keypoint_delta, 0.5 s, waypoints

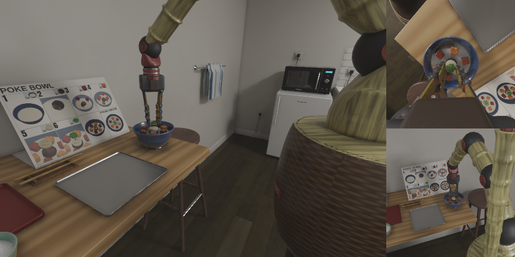R -160 257 783, 0 100 -1, -93 -1 -37, 27. Base. Camera 1242, 1 35 94, 100 -2 0

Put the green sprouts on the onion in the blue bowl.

R497508500497500497505500501 B500500500
